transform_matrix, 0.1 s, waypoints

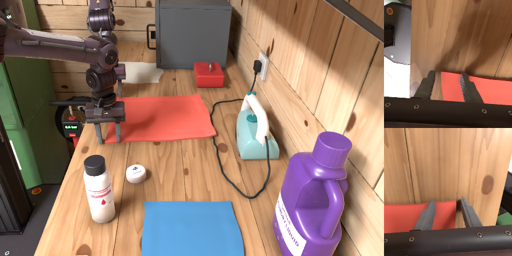R 441 -250 16, 0 0 -100, -100 -9 0, 45. L 413 42 20, 0 0 -100, 100 8 0, 45. Camera 614 -1043 584, 9 83 -55, 100 -8 4
right matrix: 0.091 -0.996 -0.001 0.441 -0.996 -0.091 -0.003 -0.250 0.003 0.001 -1.000 0.016; gripper: 0.045
left matrix: -0.084 0.996 -0.002 0.413 0.996 0.084 -0.003 0.042 -0.003 -0.002 -1.000 0.020; gripper: 0.045

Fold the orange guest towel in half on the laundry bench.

right matrix: 0.091 -0.996 -0.001 0.441 -0.996 -0.091 0.004 -0.250 -0.004 0.001 -1.000 0.016
left matrix: -0.093 0.996 0.000 0.413 0.996 0.093 0.004 0.042 0.004 0.000 -1.000 0.019; gripper: 0.046
